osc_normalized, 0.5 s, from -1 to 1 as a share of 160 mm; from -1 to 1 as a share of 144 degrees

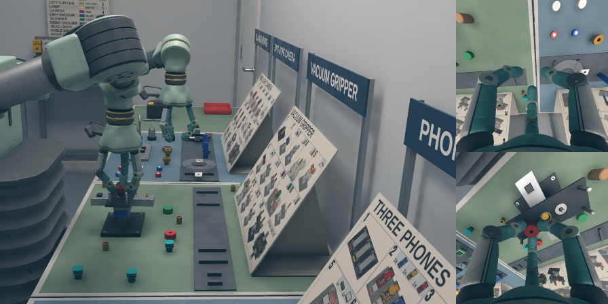R 356 6 112, -1 0 -100, 90 44 0, 21, tips 0 -19 147, 16 9 146, -15 9 146. L 467 325 149, 0 0 -100, -44 90 0, 35, tips 0 25 147, 23 -13 146, -22 -13 146. Base. Camera 504 -1087 523, 8 96 -28, 100 -7 4

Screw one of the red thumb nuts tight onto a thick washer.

[0.003, -0.001, -0.005, -0.002, 0.002, -0.404, 0.93, 0.000, 0.023, -0.013, -0.023, -0.007, -0.016, 0.023, -0.009, -0.018, 0.000, 0.000, 0.000, 0.000, 0.000, 0.000, 0.49, 0.000, 0.000, 0.000, 0.000, 0.000, 0.000, 0.000, 0.000, 0.000, 0.000, 0.000, 0.000]
